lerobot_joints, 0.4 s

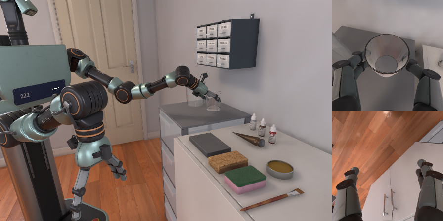R joints 57 0 59 0 -115 -90, 657 -237 912, 0 0 -100, 0 100 0, 126, tips 0 -75 146, 12 74 147, -12 74 147. L joints 52 12 59 -32 -75 138, 745 498 967, 44 67 -60, 84 -55 0, 69, tips 0 41 145, 12 -45 147, -12 -44 147. Torso joints 640. Camera 998 -527 1248, -44 84 -31, 89 45 -5
{"right_j1.pos": 57.0, "right_j2.pos": 0.0, "right_j3.pos": 58.6, "right_j4.pos": -0.1, "right_j5.pos": -115.5, "right_j6.pos": -90.0, "right_grip.pos": 100, "right_thumb_x.pos": 0.0, "right_thumb_y.pos": -74.9, "right_thumb_z.pos": 145.6, "right_index_x.pos": 11.5, "right_index_y.pos": 73.6, "right_index_z.pos": 146.7, "right_middle_x.pos": -11.5, "right_middle_y.pos": 73.6, "right_middle_z.pos": 146.7, "left_j1.pos": 52.0, "left_j2.pos": 11.7, "left_j3.pos": 59.4, "left_j4.pos": -32.0, "left_j5.pos": -75.2, "left_j6.pos": 137.7, "left_grip.pos": 54, "left_thumb_x.pos": 0.0, "left_thumb_y.pos": 41.3, "left_thumb_z.pos": 145.1, "left_index_x.pos": 11.5, "left_index_y.pos": -45.0, "left_index_z.pos": 146.6, "left_middle_x.pos": -11.5, "left_middle_y.pos": -43.9, "left_middle_z.pos": 146.7, "t1.pos": 640.3}

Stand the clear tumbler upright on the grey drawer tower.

{"right_j1.pos": 56.9, "right_j2.pos": 0.0, "right_j3.pos": 58.7, "right_j4.pos": -0.1, "right_j5.pos": -115.5, "right_j6.pos": -90.0, "right_grip.pos": 100, "right_thumb_x.pos": 0.0, "right_thumb_y.pos": -74.9, "right_thumb_z.pos": 145.6, "right_index_x.pos": 11.5, "right_index_y.pos": 73.6, "right_index_z.pos": 146.8, "right_middle_x.pos": -11.5, "right_middle_y.pos": 73.6, "right_middle_z.pos": 146.8, "left_j1.pos": 41.9, "left_j2.pos": 3.7, "left_j3.pos": 79.4, "left_j4.pos": -38.7, "left_j5.pos": -85.7, "left_j6.pos": 135.3, "left_grip.pos": 43, "left_thumb_x.pos": 0.0, "left_thumb_y.pos": 18.9, "left_thumb_z.pos": 140.4, "left_index_x.pos": 11.5, "left_index_y.pos": -22.5, "left_index_z.pos": 143.6, "left_middle_x.pos": -11.5, "left_middle_y.pos": -28.5, "left_middle_z.pos": 144.8, "t1.pos": 640.4}
